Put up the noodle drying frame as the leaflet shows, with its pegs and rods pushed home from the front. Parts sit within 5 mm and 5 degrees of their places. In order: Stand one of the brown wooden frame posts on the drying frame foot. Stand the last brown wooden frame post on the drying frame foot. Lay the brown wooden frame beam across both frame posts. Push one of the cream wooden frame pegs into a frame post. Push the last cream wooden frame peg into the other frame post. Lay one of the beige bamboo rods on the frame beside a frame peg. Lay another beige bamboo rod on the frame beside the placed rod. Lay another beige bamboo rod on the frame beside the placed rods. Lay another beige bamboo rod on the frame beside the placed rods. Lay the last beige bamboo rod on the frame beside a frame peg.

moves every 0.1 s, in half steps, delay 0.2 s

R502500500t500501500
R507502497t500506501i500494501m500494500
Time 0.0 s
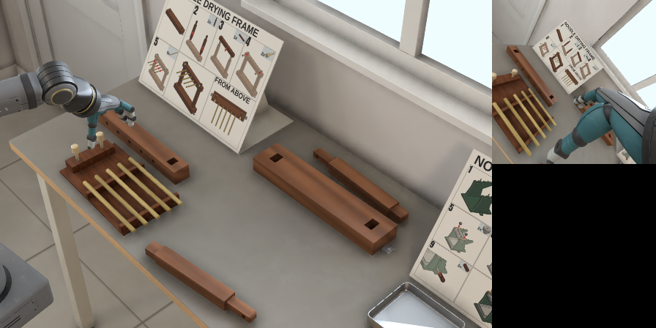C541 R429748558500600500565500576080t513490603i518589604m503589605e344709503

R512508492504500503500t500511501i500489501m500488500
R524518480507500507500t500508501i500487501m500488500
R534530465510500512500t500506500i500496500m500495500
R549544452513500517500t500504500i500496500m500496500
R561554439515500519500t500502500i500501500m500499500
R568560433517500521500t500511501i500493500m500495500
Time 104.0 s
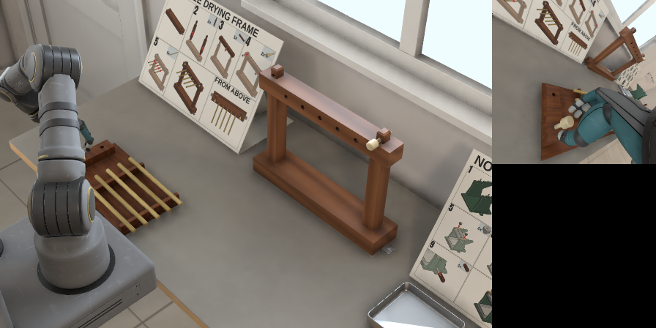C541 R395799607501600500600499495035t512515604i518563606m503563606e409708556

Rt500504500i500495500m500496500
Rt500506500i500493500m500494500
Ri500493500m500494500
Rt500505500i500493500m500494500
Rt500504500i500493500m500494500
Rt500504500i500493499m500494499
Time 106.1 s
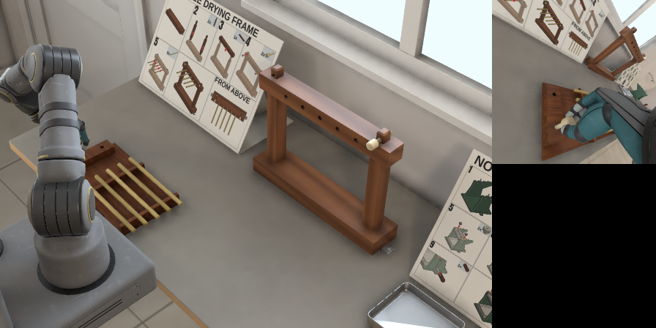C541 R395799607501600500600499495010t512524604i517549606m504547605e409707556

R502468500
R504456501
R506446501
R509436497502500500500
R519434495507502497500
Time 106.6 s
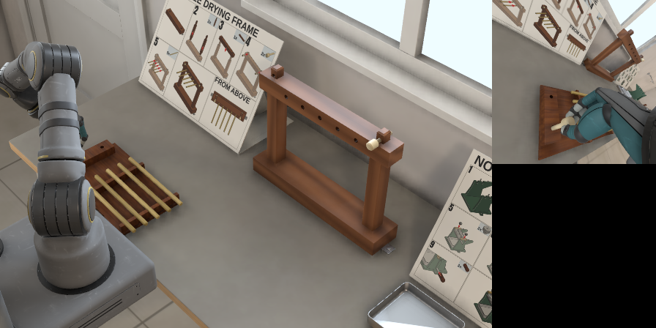C541 R395793607501600500600499495010t512524604i517549606m504547605e410704553

R536432492511506494500
R557436489520510491500
R579444487526512488500
R594450486533514485500
R600456485536516482500
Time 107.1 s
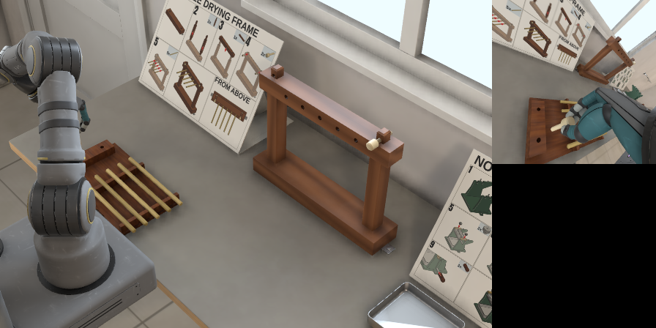C541 R401780607504600508600497491010t512524604i517549606m504547605e413695545

R602458485538518482500
R602460485538518482500
R606460484538518482500
R608460484536516482500
R608462486536516482500
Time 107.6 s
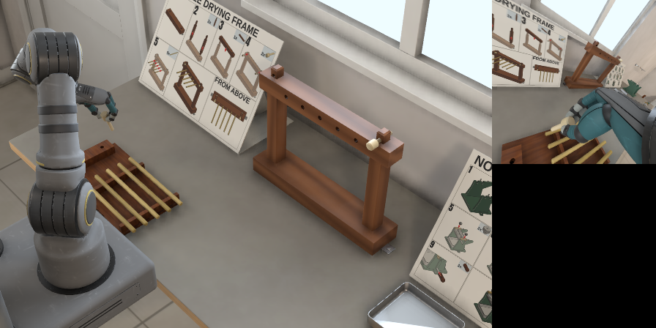C541 R421771604517593531597489478010t512524604i517549606m504547605e416686534

R606462488538516482500
R604464487538518480500
R604462487538518480500
R604464485538518482500
R602464483538516482500
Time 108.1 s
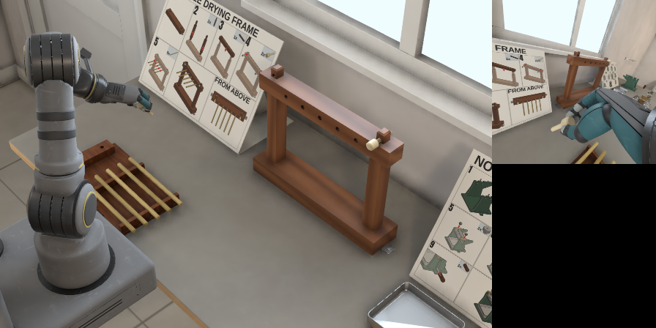C541 R443763602533579551592484464010t512524604i517549606m504547605e418683526

R597466480538516482500
R591468477538516482500
R586472472538518482500t500514496i500490496
R579476467540518482500
R573478464540518482500
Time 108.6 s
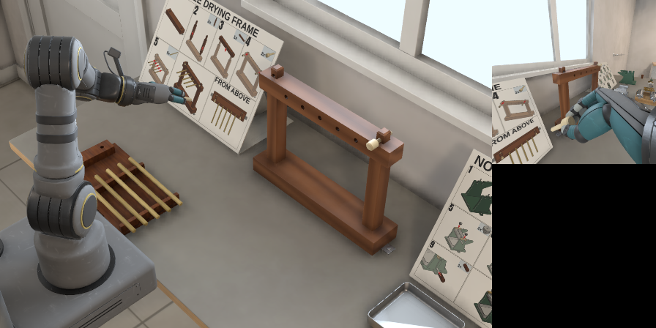C541 R463756599549559564585485450010t512524604i517549606m504546605e420682523

R571478464538516480500
R571478464538516480500
R575480462538516482500
R575480462538516482500
R575480462538516482500t503514496
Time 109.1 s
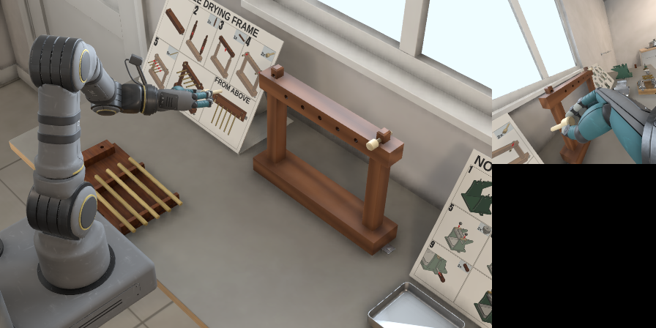C541 R478750592563533570576490436010t511524604i518548605m504547605e423682524

R572482468533516483500
R567484477529514487500
R557488489522510490500
R544492502515506493500
R533494508509504495500
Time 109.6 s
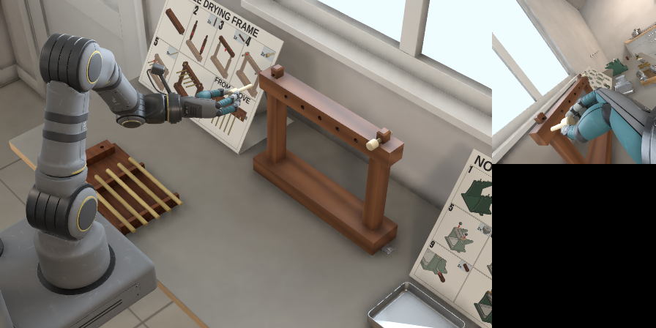C541 R493746586573509568568498427010t512524604i518548605m504547605e427684527

R523496510
R513496506
R508498503
hold
R502500500
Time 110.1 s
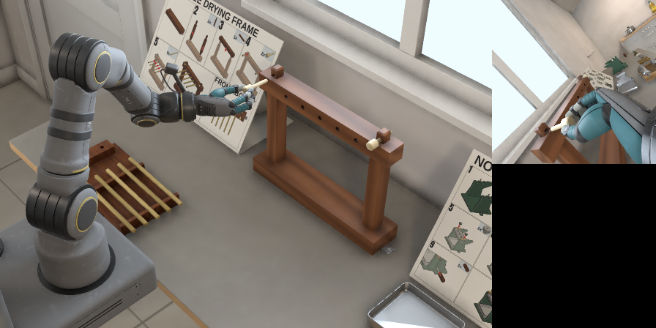C541 R499745587574503567567500425010t512524604i518548605m504547605e429686529

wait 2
R502500500
R504500501502498498500
R506502501505498497500
R506502501505498495500
R508502503505498495500
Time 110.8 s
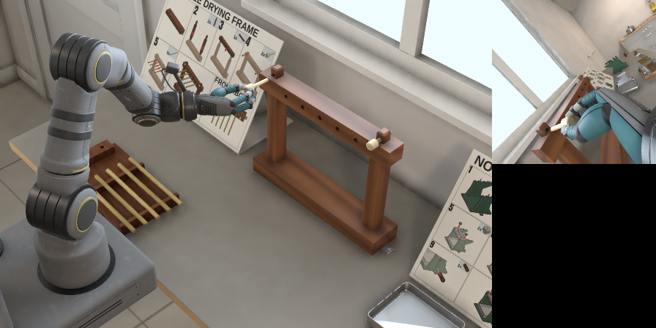C541 R499745587574502567567500426010t512524604i518548605m504547605e429686530

R509502506
R513502508
R512502510
R512500510
R509500508
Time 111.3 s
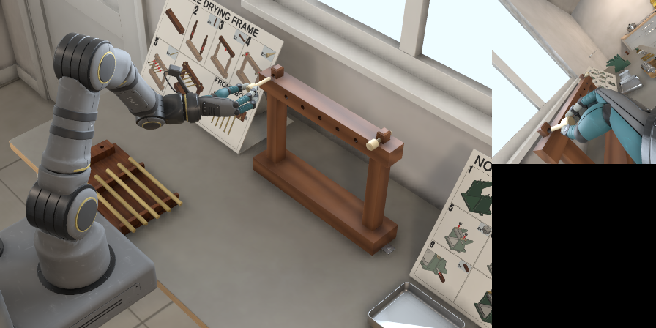C541 R501745589574499568568500426010t512524604i518548605m504547605e430687532

R507498505
hold
hold
Rt504514496
hold
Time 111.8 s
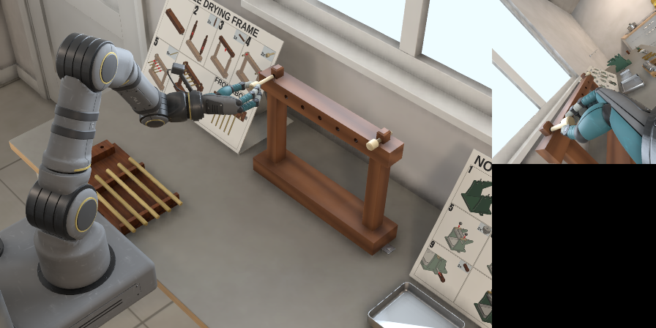C541 R502745590574499568568500426010t512524604i518548605m504547605e431688532

hold
R502500500
R504500501t501514496m500497499
R506500503
R508500503
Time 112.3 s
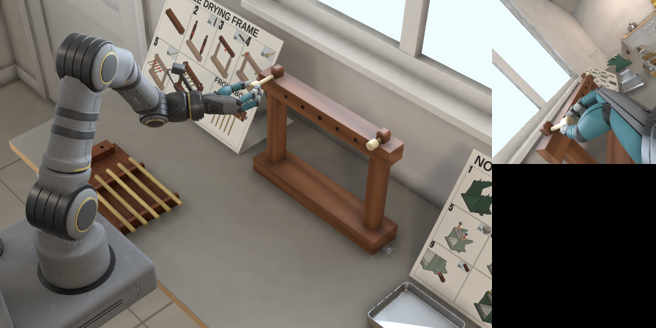C541 R502745590574499568568500426010t513524605i518548605m504546605e431688533

R511500508
R512500510
R516500513
R516500513
R518498515
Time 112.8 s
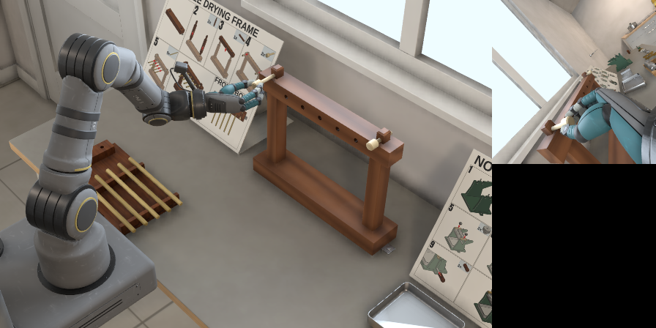C541 R504745592574499568568500426010t513524605i518548605m504546605e432689534

R518498515
R518498513
R516500513
R514500511
R513500508
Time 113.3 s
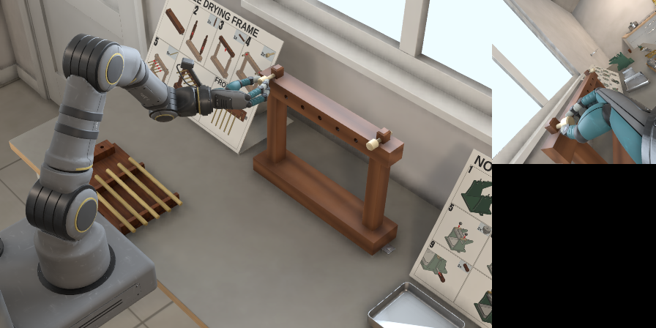C541 R507745595574499568568500426010t513524605i518548605m504546605e433690535

R510500504
R508500503
hold
hold
hold
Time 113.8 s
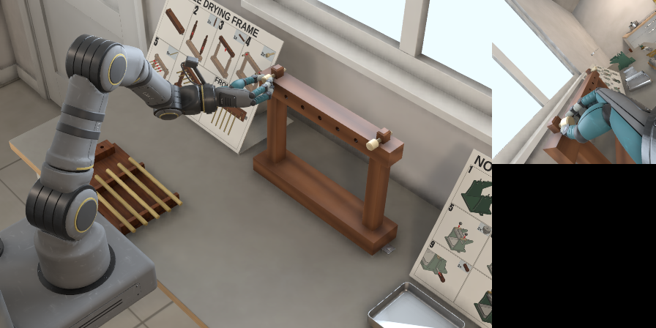C541 R509745596574499568568500426010t513524605i518548605m504546605e434691536

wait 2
Rt500507498i500495498m500498499
Rt499500500i500499500m500499500
Rt500499500i500501500m500501500
Rt500499500i500502500m500502500
Rt500498500i500502500m500503500
Rt500498500i500503500m500503500
Rt500493500i500510500m500512500
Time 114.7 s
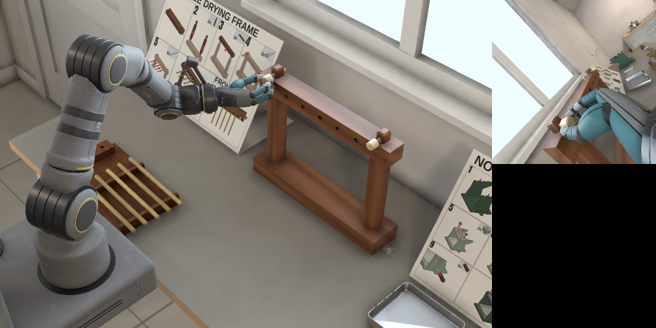C541 R509745596574499568568500426014t512522605i518550606m504548605e434691536

Rt500495500
Rt500498500
Ri499502500
hold
Rt500501500
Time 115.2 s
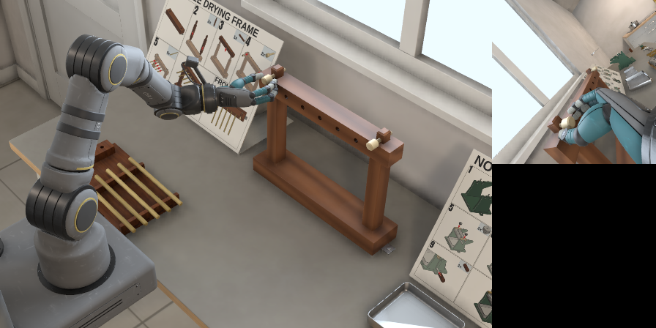C541 R509745596574499568568500426030t512517605i518560606m504560605e434691536

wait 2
R495498495
R490498490
R481498481
R476500476
R476500474
R479500478
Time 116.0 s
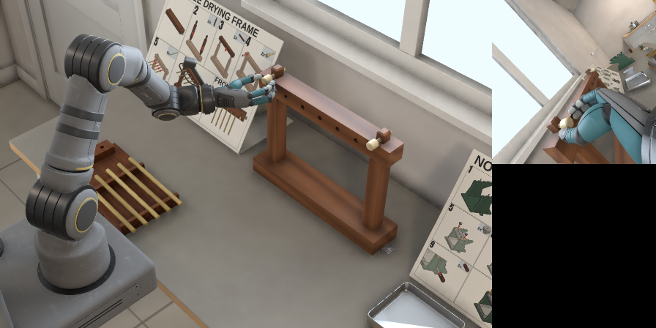C541 R507745595573499568568500427029t512518605i517560606m504560605e433690535

R488498486
hold
R498500498
hold
hold
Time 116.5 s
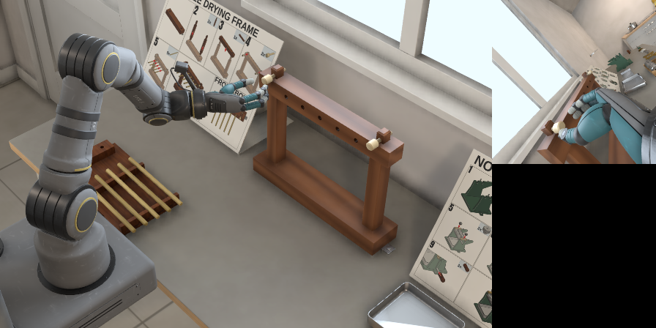C541 R503745591574499568568500426029t512518605i517560606m504560605e432688533

R495500495t500503500i500498500m500499500
R488500488t501509498i500494499m500497499
R477502482498498500500t500503500i500498500m500499500
R469504480494494499500t501508498i500494498m500497499
R460510483488490500500t500497500i500501500m500499500
R455514490482486501500
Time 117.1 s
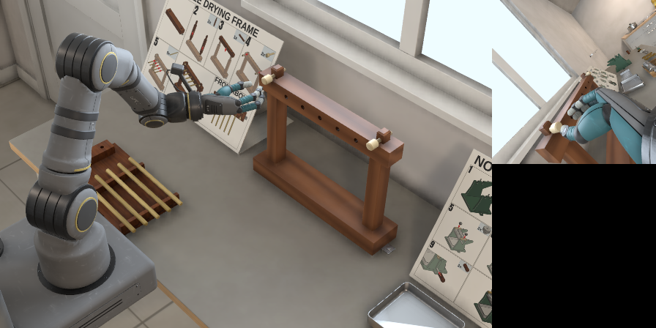C541 R500745589573500569569499427020t513524604i517556605m504558605e430687532

R453518500475480502500t499496501
R454522510469476503500
R454524519465474502500
R456526521465472502500
R456526521465472502500
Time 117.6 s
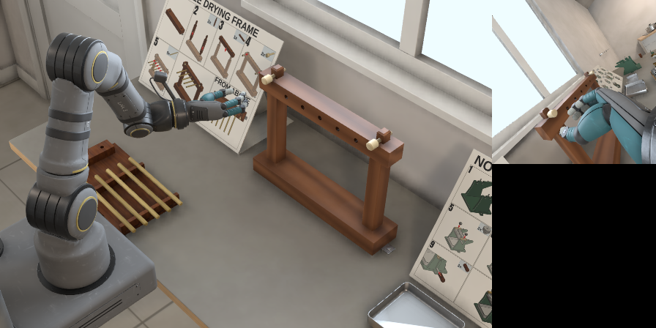C541 R490750590563513577578488438023t512521604i517557605m504557605e427685528

R456526519465472502500
R456526519465472502500
R456526519465472502500
R456526519465472502500
R456526521465472502500
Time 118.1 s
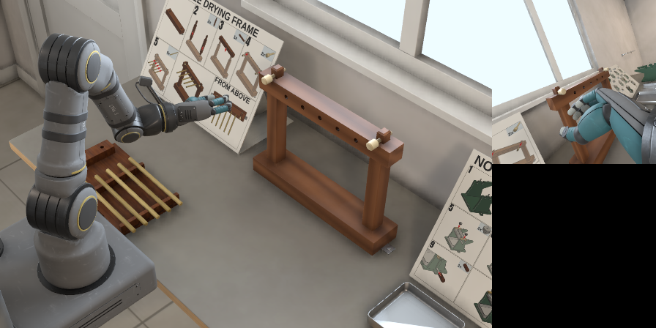C541 R481756594547533582588477459023t512521604i517557605m504557605e425683525

R456528521465472502500
R455526523465472502500
R455526523465472502500
R455526523465472502500
R455526523465472502500
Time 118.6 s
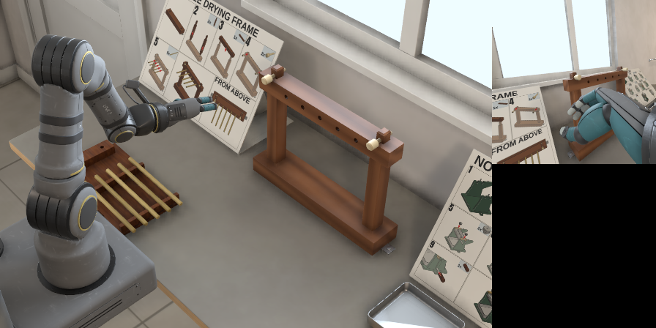C541 R471762598531554578594470483023t512521604i517557605m504557605e423682522

R456526521465472502500
R457528517465472504500
R458530511465472504500
R459532501465472502500
R461534493465472502500
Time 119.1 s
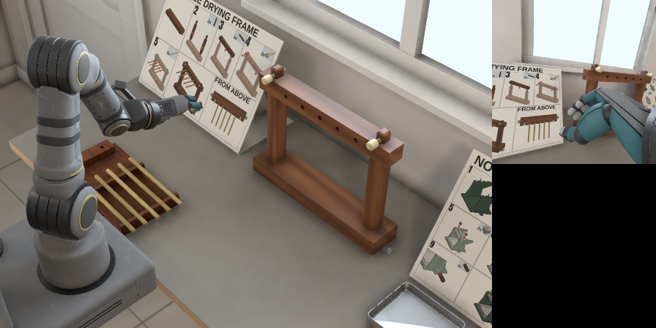C541 R461768602516572567595471509023t512521604i517557605m504557605e422681521

R462538487465472502500
R464540486465474502500
R464542484465474502500
R466544484465472502500
R464544484465472504500
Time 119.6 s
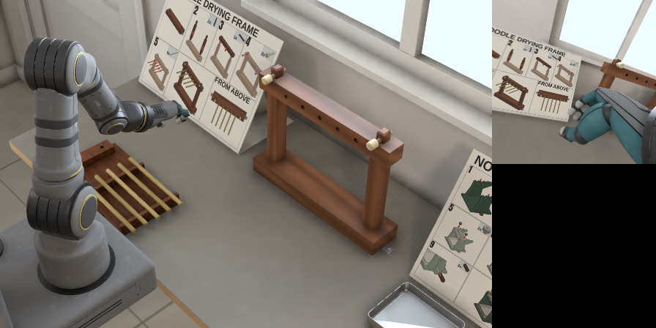C541 R453776600504587549592477533023t512521604i517557605m504557605e421680519

R464544484465472504500
R464542484465472504500
R464542484465472502500
R468544486469476503500
R472546487473478502500
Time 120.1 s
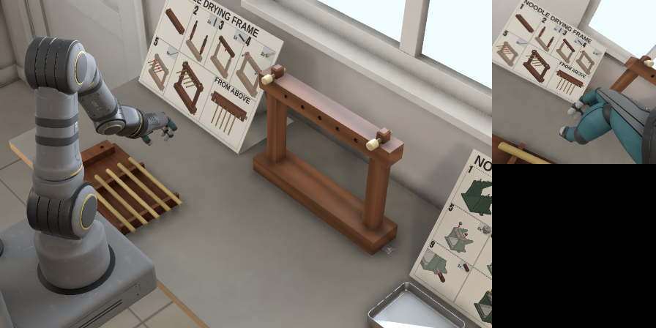C541 R445786596494596526583490554023t512521604i517557605m504557605e421681521

R479550490479484503500
R485550493486488502500
R492550497492494501500
R496546497
R500536498
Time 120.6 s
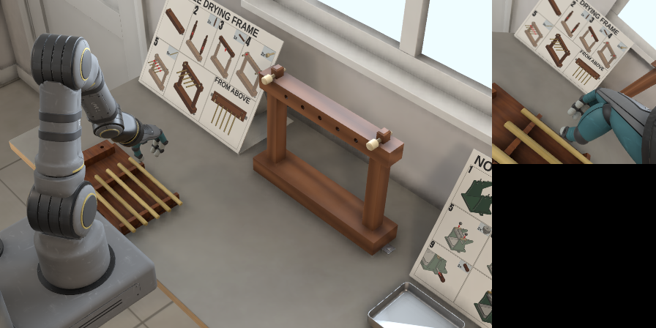C541 R440796594491599511577499564023t512521604i517557605m504557605e422684528

R500524498
hold
R502506500
R502502500
hold
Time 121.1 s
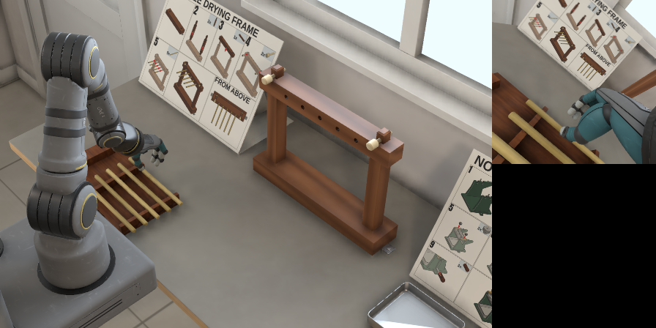C541 R440801593491599511576500565023t512521604i517557605m504557605e424686532

hold
R500502498t500502500i500498500m500498500
R500508498t500504499i500499500m500499500
R502516498t501510498i500495499m500498500
R502524500t500501500i500499500m500501500
R502526500t501506499i500496499m500498500
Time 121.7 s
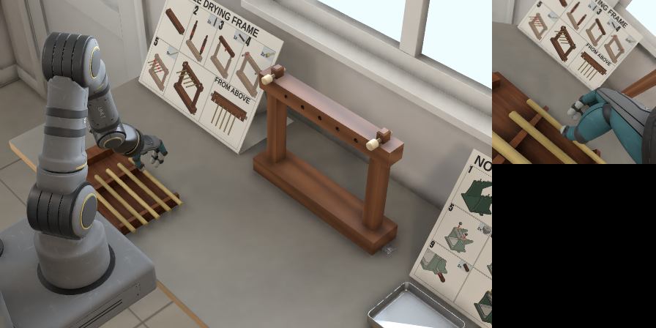C541 R440802593491599511576500564017t513526604i517555605m504556605e424687533

R502526500t500496501i500501500m500499500
R502522500t500503500i500498500m500498500
R502520500t500496501i500502501m500500501
R502514500
R500512500
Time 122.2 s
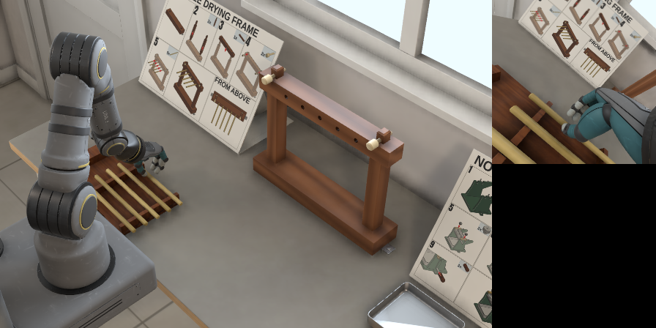C541 R440807594491599511576500564014t513527604i517553605m504555605e426690538

hold
hold
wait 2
Rt500505500i500495500m500494499
hold
Ri500495500m500494500
